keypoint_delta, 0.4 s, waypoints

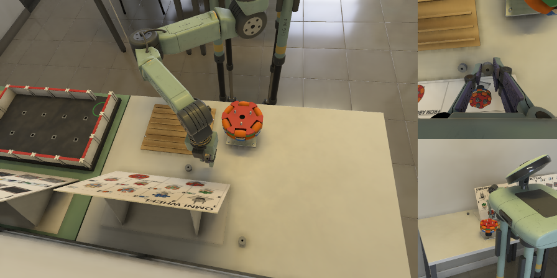R -95 768 343, 0 100 0, 97 0 -25, 22. Base. Camera 838, -10 88 47, 99 12 0

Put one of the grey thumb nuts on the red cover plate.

R567430555519501487477501515 B500500500
